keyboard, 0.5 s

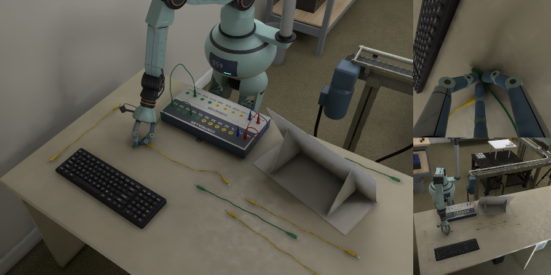R -280 1135 1090, -27 81 -52, 38 58 72, 12, tips 0 -17 147, 12 2 144, -13 1 144. Base. Camera 1147, 0 71 70, 100 0 0

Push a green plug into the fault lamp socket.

> x6 index -15 -9 -7 middle 15 -8 -7
